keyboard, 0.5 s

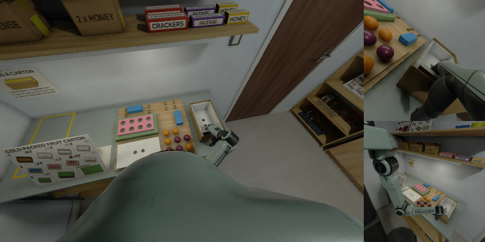R 211 827 388, 0 100 0, -24 0 97, 97, tips 19 -2 149, 28 114 150, 5 114 150, -16 115 146. Base. Head -12 57. Camera 871, 0 84 54, 100 0 0

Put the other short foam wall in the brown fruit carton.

> x29 thumb 1 14 0 index 0 -16 0 middle 0 -16 0 ring 0 -17 0
